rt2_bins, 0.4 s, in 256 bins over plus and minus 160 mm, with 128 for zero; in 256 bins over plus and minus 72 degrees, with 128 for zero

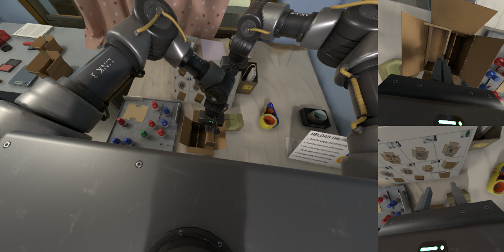R 645 -121 290, 26 0 -97, 11 -99 3, 46. L 376 -52 182, -12 1 -99, 2 100 0, 2. Base. Camera 110 9 779, 41 6 -91, 14 -99 0

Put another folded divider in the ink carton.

0 128 128 128 128 128 128 148 128 127 110 128 129 128 254 128 128 128
